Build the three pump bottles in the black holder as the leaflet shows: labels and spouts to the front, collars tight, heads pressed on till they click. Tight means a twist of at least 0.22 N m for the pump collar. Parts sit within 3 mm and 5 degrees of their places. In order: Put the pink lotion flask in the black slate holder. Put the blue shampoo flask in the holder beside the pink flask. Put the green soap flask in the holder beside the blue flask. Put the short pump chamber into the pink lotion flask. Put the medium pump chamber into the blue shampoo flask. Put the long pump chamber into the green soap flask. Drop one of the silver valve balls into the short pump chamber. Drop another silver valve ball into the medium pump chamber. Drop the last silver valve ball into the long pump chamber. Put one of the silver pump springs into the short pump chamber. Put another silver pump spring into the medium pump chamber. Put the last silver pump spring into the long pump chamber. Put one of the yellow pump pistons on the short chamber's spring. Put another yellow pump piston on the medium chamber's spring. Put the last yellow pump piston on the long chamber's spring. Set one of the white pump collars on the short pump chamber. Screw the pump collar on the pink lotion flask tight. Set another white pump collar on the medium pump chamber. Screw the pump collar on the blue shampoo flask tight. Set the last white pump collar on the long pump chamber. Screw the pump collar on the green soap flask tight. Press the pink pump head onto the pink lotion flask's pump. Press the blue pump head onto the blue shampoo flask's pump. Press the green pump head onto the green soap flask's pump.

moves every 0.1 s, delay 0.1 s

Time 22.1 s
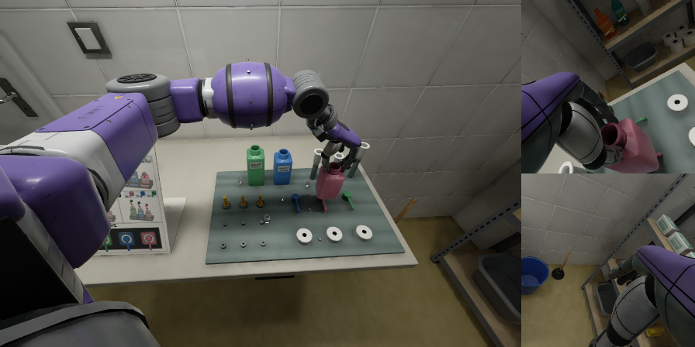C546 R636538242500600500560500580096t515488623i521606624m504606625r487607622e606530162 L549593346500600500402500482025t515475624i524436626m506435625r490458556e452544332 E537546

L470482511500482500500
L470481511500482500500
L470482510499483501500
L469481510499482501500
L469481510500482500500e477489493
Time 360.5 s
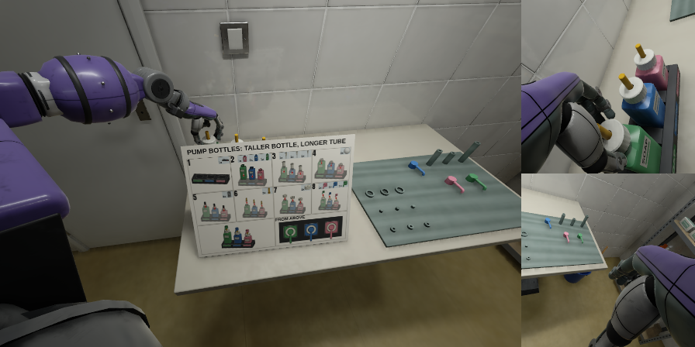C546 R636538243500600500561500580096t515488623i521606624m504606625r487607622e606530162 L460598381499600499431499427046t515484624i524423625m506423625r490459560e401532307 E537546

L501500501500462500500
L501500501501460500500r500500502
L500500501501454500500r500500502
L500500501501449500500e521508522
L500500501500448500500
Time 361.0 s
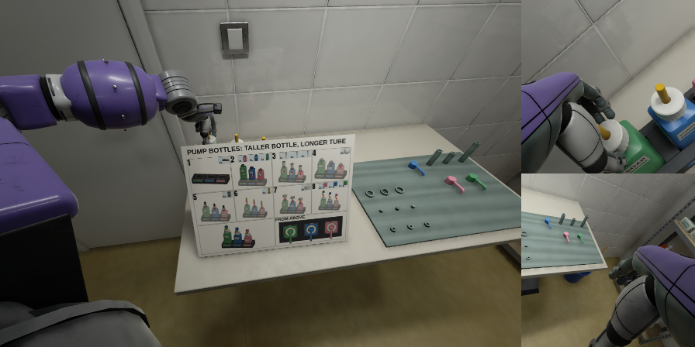C546 R636538243500600500561500580096t515488623i521606624m504606625r487607622e606530162 L460597381500600500499500400046t515484624i524423625m506423625r490460565e403534309 E537546

L500499501500447501500
L499501500499448501500
L500501500499452501500t500496500i500504500m500504500e539507525
L500500499499461501500t500495500m500505500
L500499499499478501500i500504500m500505500
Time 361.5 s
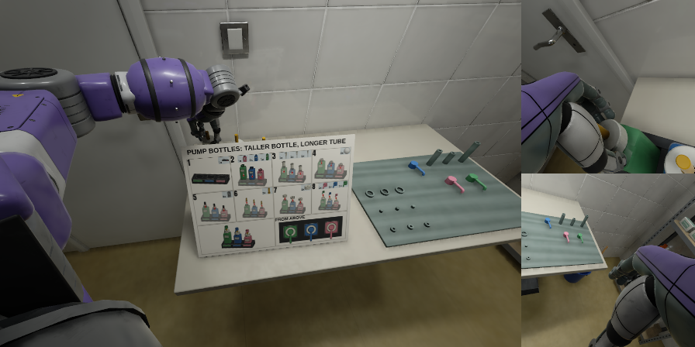C546 R636538243500600500561500580096t515488623i521606624m504606625r487607622e606530162 L460598382501600500582499442044t515483624i524424625m506424625r490460566e420538322 E537546

L500501499499502501500t500496500i500504500m500499500
L500501499499523501500i499501500m500502499
L499501500500540500500t501491498i499503499m500506498r500500497
L500500500500548500500t500486497i499506499m500509498
L500500499500551500500r500500497
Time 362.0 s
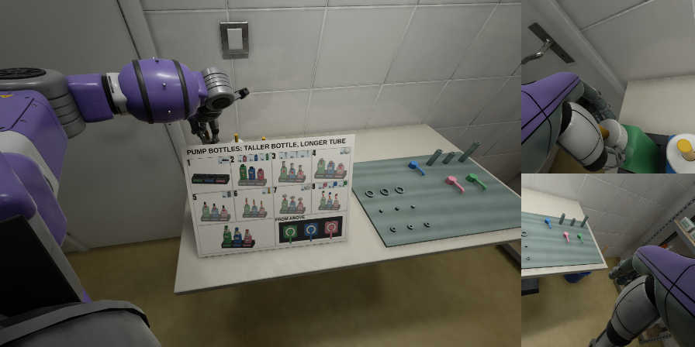C546 R636538243500600500560500580096t515488623i521606624m504606625r487607622e606530162 L460598382500600500565500424036t517479624i523428625m506427625r490460564e417538321 E537546

L500500500500552500500t499486497i500507499m500508498r500500497
L499500500500552499500t499485497m500508498
L499500500500551499500r500500497
L499500500500546499500r500499497
L499500501500540499500
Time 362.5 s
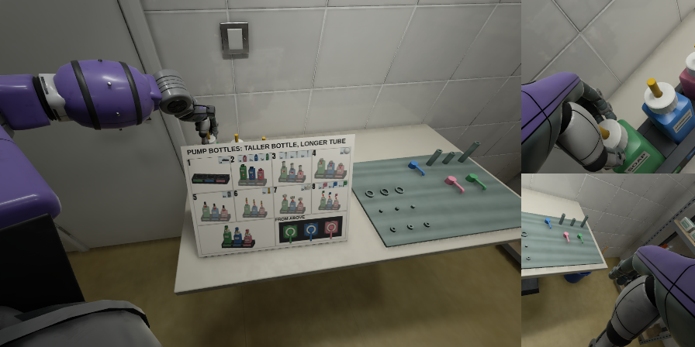C546 R636538243500600500560500580096t515488623i521606624m504606625r487607622e606530162 L460598381499600500476499403035t516478624i524430625m506428625r490460560e402533308 E537546

L499500501500537499500r500499497
L499501501500536499500
L499501502500536500500
L499501502500537500500t498485497r500498499
L500501501499539499500
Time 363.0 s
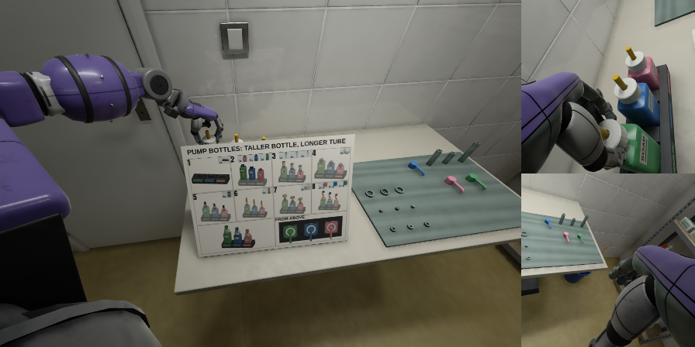C546 R636538243500600500561500580096t515488623i521606624m504606625r487607622e606530162 L460598381499600500419499441035t516478624i524430625m506428625r490458556e401533308 E537546

L500501501499542499500e523507522
L500501501500547500500
L501500501500548500500t499490498i499504499m500505499
L502501501499540499500t500498500i500501500m500501500
L502501500499529499500t500501500i500499500m500499500
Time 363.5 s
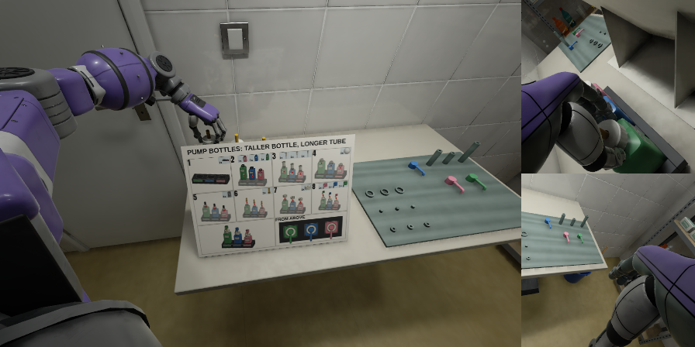C546 R636539243500600500561500580096t515488623i521606624m504606625r487607622e606530162 L460598382500600500402500519035t516479624i524430625m506427625r490457556e415537319 E537546

L501501500500514500500t500501500i500498500m500498500
Lt499501500i500498500m500498500
Lt499502500i500497500m500497500
Lt499504500i500497500m500497500
Lt500503500m500498500
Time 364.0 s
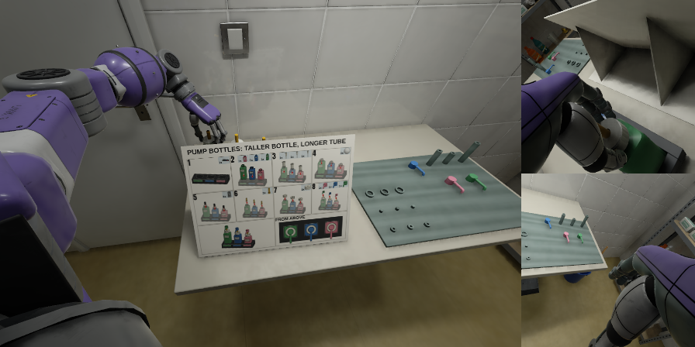C546 R636539243500600500561500580096t515488623i521606624m504606625r487607622e606530162 L460598382500600500407500537040t516481625i524427625m507425625r490457556e423539324 E537546

hold
Li500498500r500501503
L500499500500495500500t499500500r500503506
L500500500500484500500r500503507
L499500500500472500500r500502506
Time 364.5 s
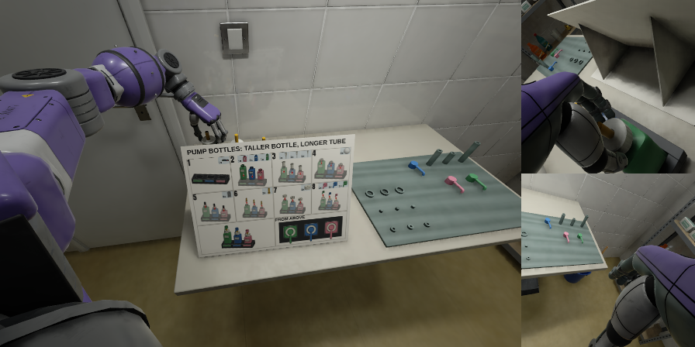C546 R636539243500600500561500580096t515488623i521606624m504606625r487607622e606530161 L460598382500600500405500531046t515484625i524423625m507423625r490459560e422539324 E537546

L499500500500459500500r500500504
L500500499500453500500m500499500
L500500499500455499500
L500500499500457499500r500500501
L500500500500461500500
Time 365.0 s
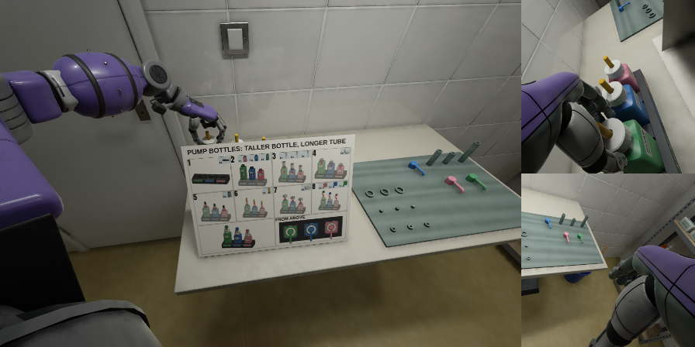C546 R636539243500600500561500580096t515488623i521606624m504606625r487607622e606530162 L460598382499600499410499455046t515484625i524423625m507422625r490459565e405535311 E537546

L501500500501464500500
L501499499501465499500
L501499499500463499500
L500500500500461500500
L500501501500460500500
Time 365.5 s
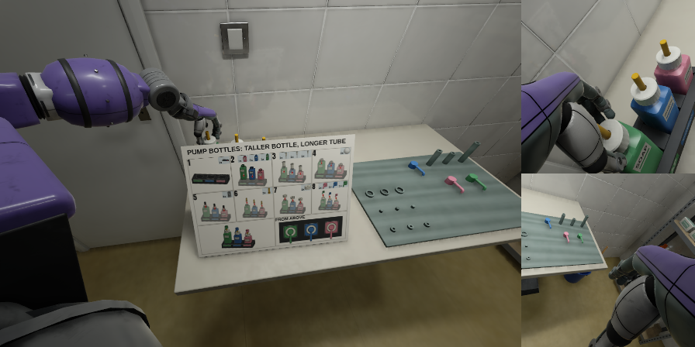C546 R636539243500600500561500580096t515488623i521606624m504606625r487607622e606530162 L460598381500600499460499408046t515484625i524423625m507422625r490460566e400532306 E537546

L500500501501454500500
L500500501501450500500e521508522
L500500501500448501500
L500499502500448501500
L500501500499449501500
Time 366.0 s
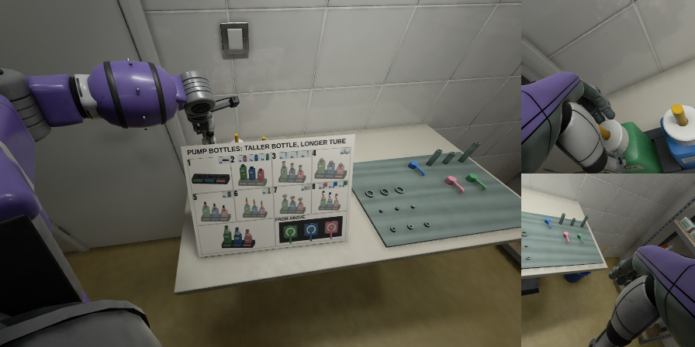C546 R636539243500600500561500580096t515488623i521606624m504606625r487607622e606530162 L460598382501600500547500412046t515484625i524423625m507422625r490460566e409536315 E537546

L500500499499453501500t500495500i500504500m500504500e537506524
L500500499499462501500m500505500
L500500499499477501500t500495500i500504500m500505500
L500501499499502501500t500495500i500504500m500505500
L500500500500524500500t500496499i499501500m500502499
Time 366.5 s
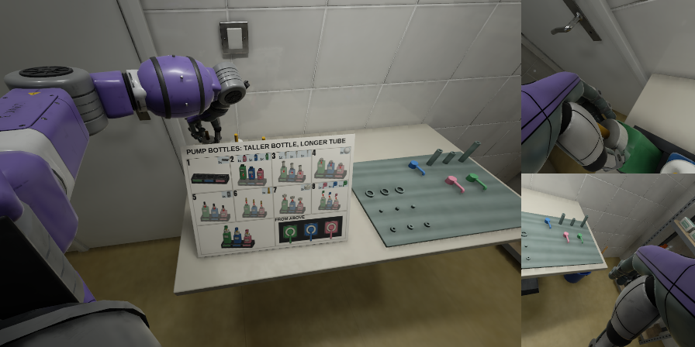C546 R636538242500600500561500580096t515488623i521606624m504606625r487607622e606530161 L460597381500600500590500457038t515480625i524427625m507426625r490460566e424539324 E537546

L500501500500539500500t501490498i499503500m500504499r500500498
L500501500500549500500t501484496i499506499m500507498r500500497
L500500499499552500500t500485497
L499500499499552500500t500484497i499508499m500509498r500500497
L499501500500553499500t499485497r500500497
